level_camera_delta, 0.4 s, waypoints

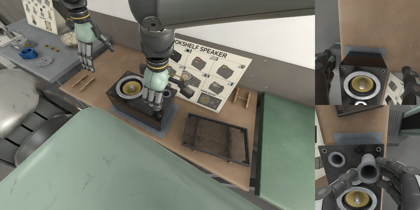R 0 355 254, 0 100 -1, -42 -1 -91, 42, tips 0 -28 145, 23 23 146, 0 32 147, -23 23 146. L -257 326 451, 0 100 -1, 47 1 88, 126, tips 0 76 145, 23 -74 147, 0 -74 147, -23 -74 146. Base. Camera 589, 0 85 52, 100 0 0

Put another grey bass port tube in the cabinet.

R499505500500500500485t500509498i500498499m500487497r500499500 L500500500t500500500i500499500m500500500r500500500 B500500500
